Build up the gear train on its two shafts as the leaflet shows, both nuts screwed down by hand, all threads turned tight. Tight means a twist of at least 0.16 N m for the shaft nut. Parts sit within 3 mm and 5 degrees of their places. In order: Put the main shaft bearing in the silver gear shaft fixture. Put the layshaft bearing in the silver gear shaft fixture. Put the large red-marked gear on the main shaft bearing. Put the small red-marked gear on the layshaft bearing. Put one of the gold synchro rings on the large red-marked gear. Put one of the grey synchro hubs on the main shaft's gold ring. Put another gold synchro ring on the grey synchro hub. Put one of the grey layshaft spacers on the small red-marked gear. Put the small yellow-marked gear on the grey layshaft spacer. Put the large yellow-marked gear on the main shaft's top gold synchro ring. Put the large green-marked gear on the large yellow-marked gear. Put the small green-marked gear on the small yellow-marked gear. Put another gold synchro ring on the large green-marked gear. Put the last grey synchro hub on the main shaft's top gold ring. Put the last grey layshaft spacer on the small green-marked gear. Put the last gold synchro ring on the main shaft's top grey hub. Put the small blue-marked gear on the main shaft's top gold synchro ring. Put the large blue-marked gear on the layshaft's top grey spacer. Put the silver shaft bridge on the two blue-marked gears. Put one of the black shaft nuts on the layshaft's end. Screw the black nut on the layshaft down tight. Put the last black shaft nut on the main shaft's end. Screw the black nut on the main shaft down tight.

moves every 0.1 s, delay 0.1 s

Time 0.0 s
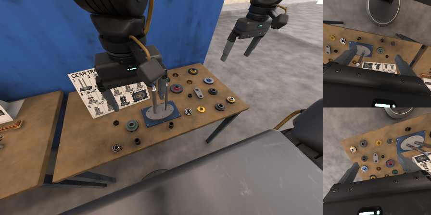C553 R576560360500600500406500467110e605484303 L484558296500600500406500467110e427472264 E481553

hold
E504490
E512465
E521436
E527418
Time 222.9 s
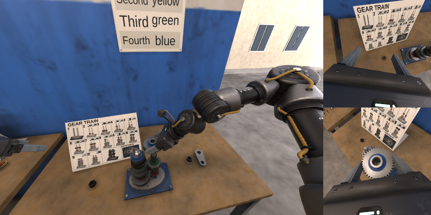C530 R487598334435572522533500595084e592529329 L376587323514577563597500478089e341542224 E489530

hold
hold
R501501500
R501504500
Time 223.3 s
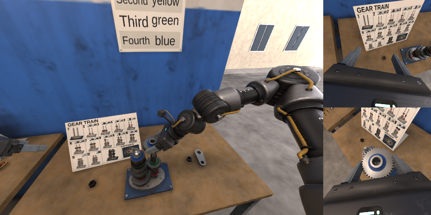C530 R487598335434572522533500595084e592529329 L376587323514577563597500478089e341542224 E489530

R501507500
R501508500
R500510499
R500511499
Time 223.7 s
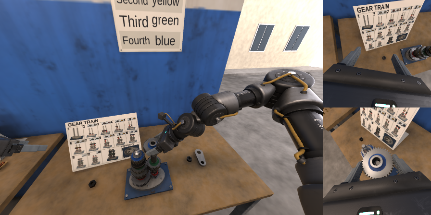C530 R488601335435572522533500595084e592532330 L376587323514577563597500478089e341542224 E489530

R500512499
R501511500
R501514500
R500516499
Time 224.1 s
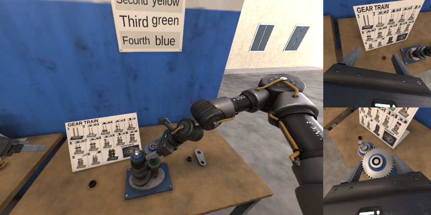C530 R488607335435572522533500595084e591537332 L376587323514577563597500478089e341542224 E489530

R500516499
R500513499e499512503
R500510499e499509502
R500507499e500506501
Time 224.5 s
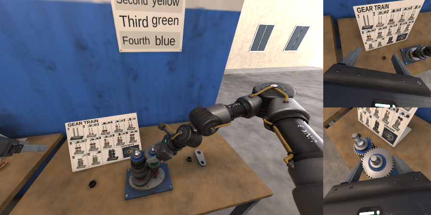C530 R487615335435572522533500595084e591543334 L376588323514577563597500478089e341542224 E489530

Re501503500
hold
R500501500500499500500
hold
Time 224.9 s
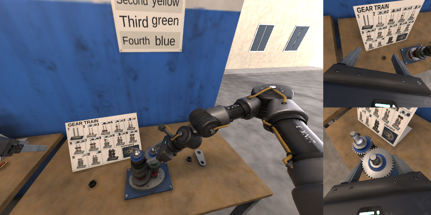C530 R487615335434572522533500595084e591544334 L376587323514577563597500478089e341542224 E489530

hold
hold
R500498500
hold
hold
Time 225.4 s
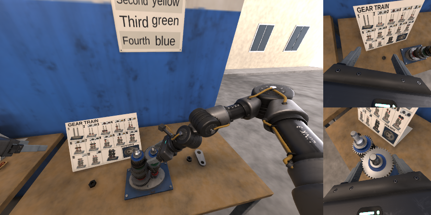C530 R488615335434572522532501595084e591544334 L376587323514577563597500478089e341542224 E489530

hold
R501498499
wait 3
R500500500500500500514
R500500500500500500510
hold
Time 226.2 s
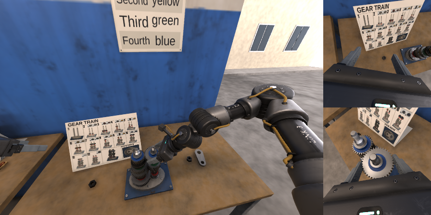C530 R488615335434572522532500595084e591544334 L376587323514577563597500478089e341542224 E489530

hold
R503499499
R513495497
R526491496500501500500
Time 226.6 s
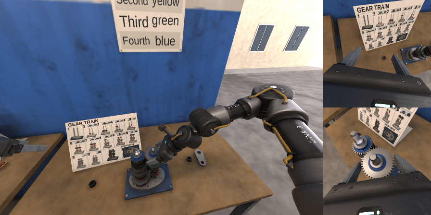C530 R488615335434572522532500595094e592544334 L376587323514577563597500478089e341542224 E489530

R539488500500504498500
R546488507498508495476
R544492517497512493500e525479482
R538498525496514492500e513482487
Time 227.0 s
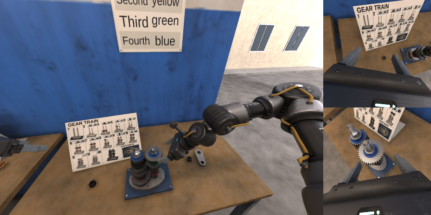C530 R502611335438574525537500593092e604540328 L376587323514576563597500478089e341542224 E489530

R534503529495516491500e505485492
R531508528494516491500e500488496
R529511527494516491500
R528513526494516492500
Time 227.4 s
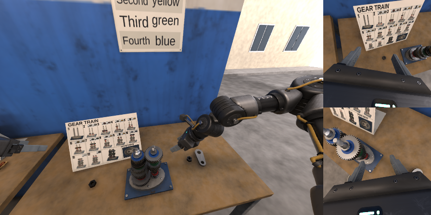C530 R517611346453583531556501583070e609534323 L376587323515577563597500478089e341542224 E489530

R527515523494516492500
R527518520494516493500
R527519517493516493500
R528520514493516493500
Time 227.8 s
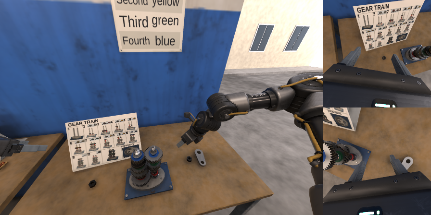C530 R529618356470590532574501568070e607534324 L376587323514577563597500478089e341542224 E489530

R529521512492515494500
R529522511492515495500
R530523510492516495500e496507504
R530524508491516495500e497507504
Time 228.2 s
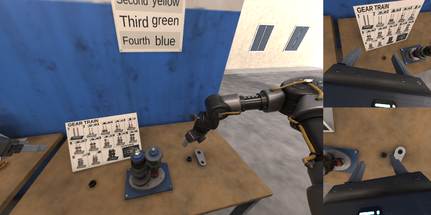C530 R540627362484595526587501549070e606537326 L376587323514577563597500478089e341542224 E489530

R529525506491516496500e498511504
R529526505491515497500e501514503
R529530504491515497500
R528532504491515498500
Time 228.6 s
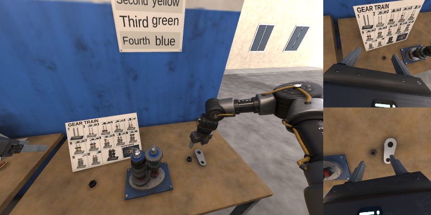C530 R553637364495599516596501528070e605541328 L376587323514577563597500478089e341542224 E489530

R524535504491515498500
R519534505492513499500
R510529504494510499500
R504521502496507499500
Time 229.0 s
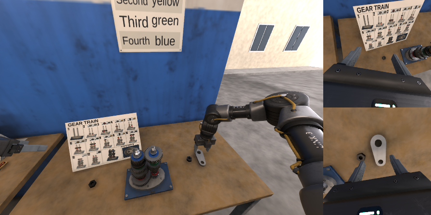C530 R563652366499600503600501507070e604551330 L376587323514577563597500478089e341542224 E489530

R501511501
R501504500500501500500
R500500500
hold
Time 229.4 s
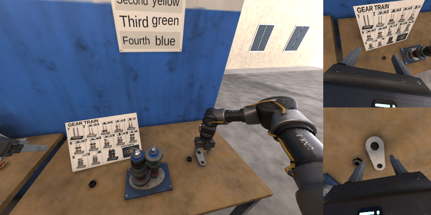C530 R564658367500600499600500501070e602555331 L376587323514577563597500478089e341542224 E489530

hold
R500506501
R501516501
R501521500
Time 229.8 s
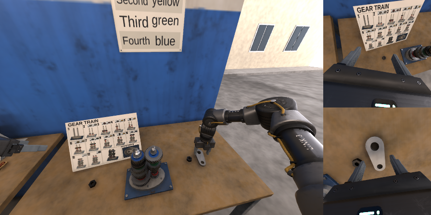C530 R564659367500600500600500501070e602555331 L376587323514577563597500478089e341542224 E489530

R500520499
R499515499e500515500 Le500500500
R499509499
R500505499
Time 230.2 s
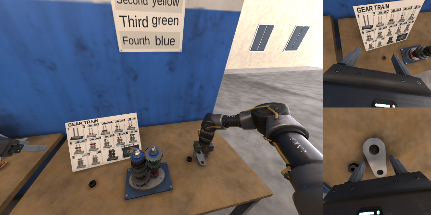C530 R564667367500600500600500501070e600561332 L376587323514577563597500478089e341542224 E489530

R500503500
hold
hold
R500500500500500500460
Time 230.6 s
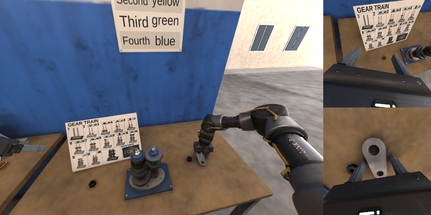C530 R564668367500600500600500501070e600563332 L376587323514577563597500478089e341542224 E489530

hold
hold
hold
hold
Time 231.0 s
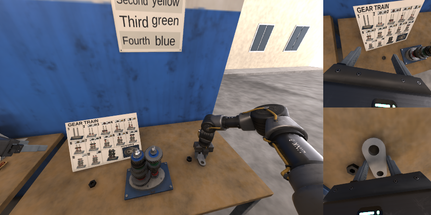C530 R564668367500600500600500501050e600563332 L376587323514577563597500478089e341542224 E489530

hold
R494488498500497500500
R487474497500494500500
R477464495500489500500
R470461493500484500500
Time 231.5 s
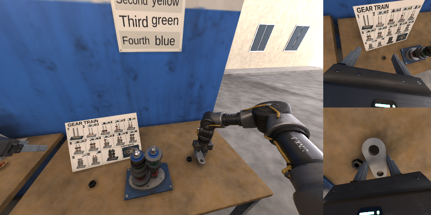C530 R560661366500600500600500507050e600560332 L376587323514577563597500478089e341542224 E489530

R467461493500481500500
R467463493500481500500
R468466494499481500500
R470466495500481500500
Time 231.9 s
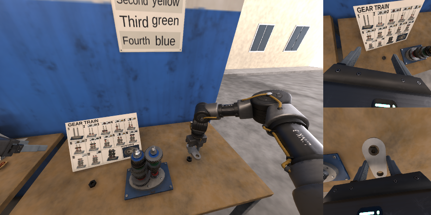C530 R547645363500600500594500533050e595550334 L376587323514577563597500478089e341542224 E489530

R471467496500481500500e478474502
R472467496500481500500
R474468495500481500500
R475469494500481500500
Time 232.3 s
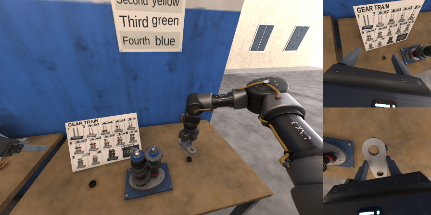C530 R535632361500600500581500558050e586539334 L376587323514577563597500478089e341542224 E489530

R474470494499481500500
R473470495499481500500
R473470494500482500500
R472471492500481500500
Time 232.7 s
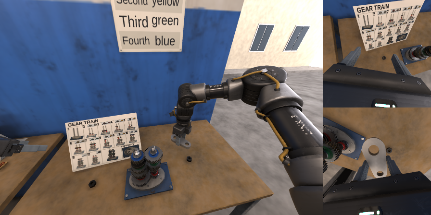C530 R524619359500600499562500578050e577530334 L376587323514577563598500478089e341542224 E489530

R471471491500481500500
R472472490500481500500
R471473488500481500500
R468474486500481500500e474478490
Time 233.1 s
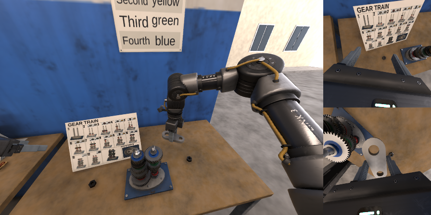C530 R512607355500600500538500592050e568522332 L376587323514577563597500478089e341542224 E489530

R466477484500482500500
R464480481500481500500
R462485477500481500500
R462489475500481500500
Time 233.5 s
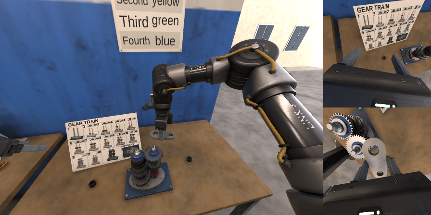C530 R498598347501600500512500599050e556514328 L376587323514577563598500478089e341542224 E489530

R463494472500482501500
R466499472500484501500
R473504477500488500500
R481506484499492500500
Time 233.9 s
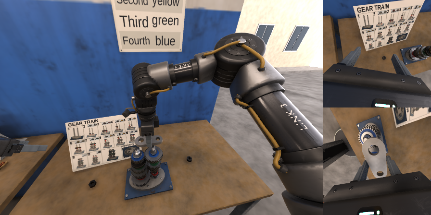C530 R483597336500600500487500599050e544511324 L376587323514577563597500478089e341542224 E489530

R490504492499496500500
R497501497
hold
hold
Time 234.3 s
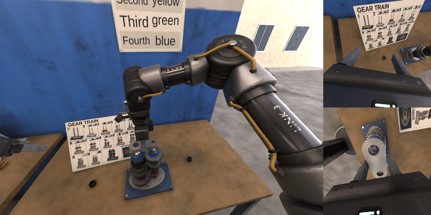C530 R479598333501600499481501598050e538512323 L376587323514577563597500478089e341542224 E489530

hold
R500503500
R500507500500499500500
R500509500
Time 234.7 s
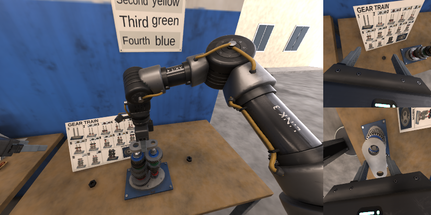C530 R479599333501600500482501598050e539512324 L376587323514577563597500478089e341542224 E489530

R500510499
R500511499
R500512500
R500513500
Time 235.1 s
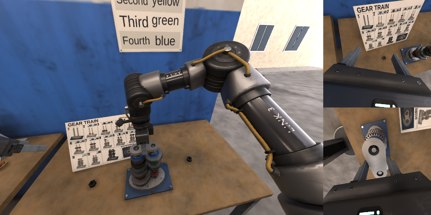C530 R479604333500600500481501598050e538515325 L376587323514577563597500478089e341542224 E489530

R500513499
R500511499
R500509499
R500505499
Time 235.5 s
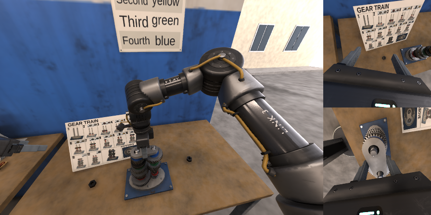C530 R479609333501600500481501598050e537519327 L376587323514577563597500478089e341542224 E489530

hold
hold
hold
R500500500500500500500
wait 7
R500500500500500500514
R500500500500500500512
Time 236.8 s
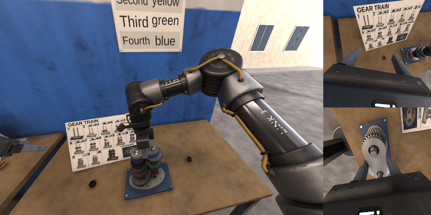C530 R479609333500600500481500598050e537519327 L376587323514577563597500478089e341542224 E489530

hold
hold
R502498500
R509490501
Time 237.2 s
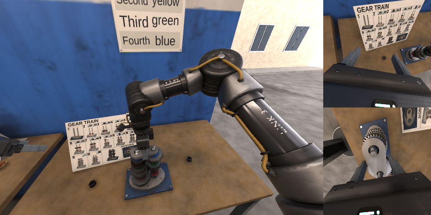C530 R479610333500600500481500598062e537519327 L376587323514577563597500478089e341542224 E489530

R519484503
R534484507
R545492510500500500492
R547506514
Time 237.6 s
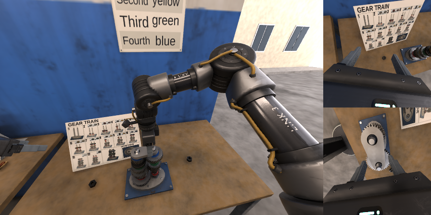C530 R487605334500600500481500598062e546516327 L376587323515576563597500478089e341542224 E489530

R544520516
R538530517499499500500
R534534519
R531536519
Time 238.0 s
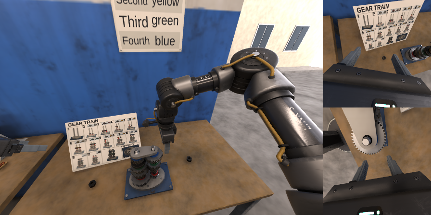C530 R505611340500600500480500598054e562520331 L376587323514577563597500478089e341542224 E489530

R530538519
R531539519501499500500e519523507
R532540519
R533540518
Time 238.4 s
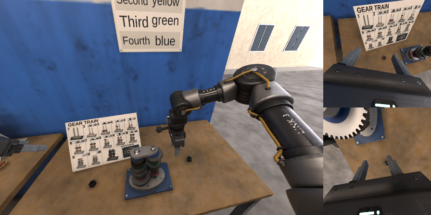C530 R518627349500600499479501598054e571530335 L376587323514576563597500478089e341542224 E489530

R534540517500500500500
R535538517
R533536517500499500500
R530532516e519527500
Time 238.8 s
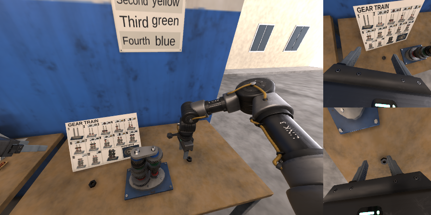C530 R532644356500600499479501598054e580542336 L376587323514577563597500478089e341542224 E489530

R527528514e519526499
R521521511
R516514507
R508507503
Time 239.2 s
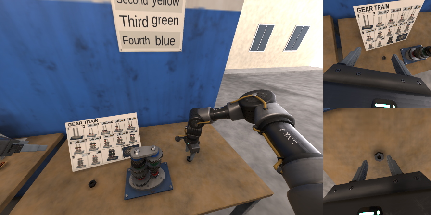C530 R543656362500600499478501598054e587552336 L376587323514576563597500478089e341542224 E489530

R503502501
hold
hold
R499502500
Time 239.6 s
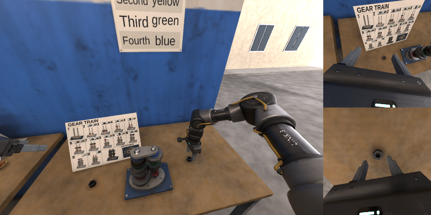C530 R546657363500600499478501598054e588553336 L376587323514577563597500478089e341542224 E489530

R499510500
R499519501500501500500
R500521501500502500500
R500518500
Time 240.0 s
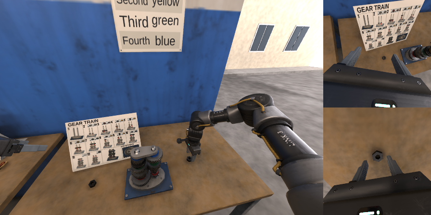C530 R545661363500600500479500598054e587556337 L376587323514577563597500478089e341542224 E489530

R499512499
R499508499
R499505500
Re501505500
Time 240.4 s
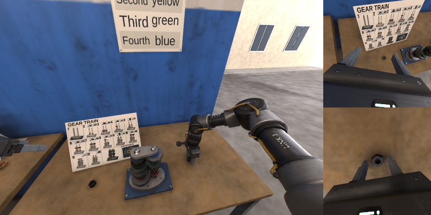C530 R545667363500600499480501598054e586560337 L376587323514577563597500478089e341542224 E489530

R500502500
hold
R500500500
R500499500500500500460
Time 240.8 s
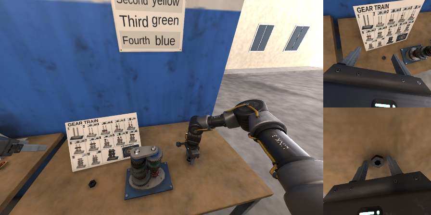C530 R545668363500600500480500598054e586561337 L376587323514577563597500478089e341542224 E489530

hold
R500500500
hold
hold
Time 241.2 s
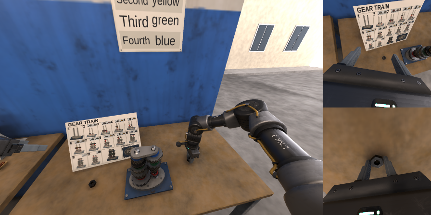C530 R545668363500600500480500598036e586561337 L376587323514577563597500478089e341542224 E489530

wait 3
R494488496
R487474491
R481461487
R479455483
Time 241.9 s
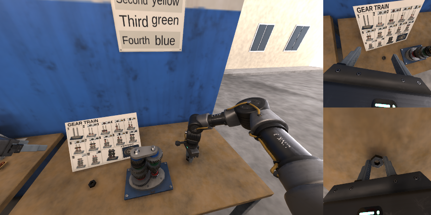C530 R542663361500600500480500598036e586558337 L376587323514577563597500478089e341542224 E489530

R479452480
R480451479
R480450479
R480449480
